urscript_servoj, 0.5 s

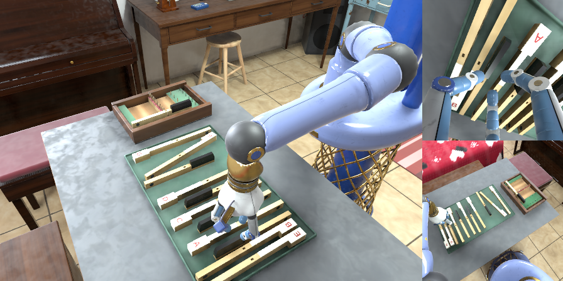R joints -50 73 -66 66 64 76 81, 616 206 70, 0 0 -100, 0 -100 0, 30, tips 0 -23 146, 20 11 146, -20 11 146. Torso joints 543. Base. Camera 878 526 675, -39 -65 -65, -86 52 0
servoj([-0.8669, 1.2793, -1.1472, 1.1566, 1.1191, 1.3211, 1.4059])
rq_move(202)
set_thumb([0.000, -0.023, 0.146])
set_index([0.020, 0.011, 0.146])
set_middle([-0.020, 0.011, 0.146])
set_torso([0.543])
set_base([0.000, 0.000, 0.0000])

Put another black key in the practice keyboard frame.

servoj([-0.8488, 1.3037, -1.1209, 1.1455, 1.1369, 1.2961, 1.4082])
set_thumb([0.000, -0.023, 0.147])
